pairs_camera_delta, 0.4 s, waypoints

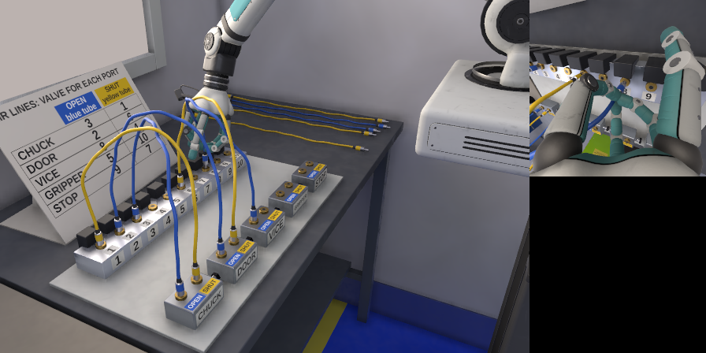R -147 -63 1141, -20 96 18, 97 16 20, 0, tips 0 -6 132, 89 -29 145, 4 5 131, -9 8 134, -89 -29 145. Base. Camera 1442, -1 -88 -47

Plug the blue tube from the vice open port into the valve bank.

position x=+0 y=+8 z=+4 rotation rx=+0.0 ry=+0.0 rz=+0.0 thumb thumb_x=+0 thumb_y=+15 thumb_z=-14 index index_x=+0 index_y=+0 index_z=+0 middle middle_x=-7 middle_y=-10 middle_z=-11 ring ring_x=+13 ring_y=-14 ring_z=-15 little little_x=+0 little_y=+0 little_z=+0 | base forward=+0 left=+0 turn_left=+0.0
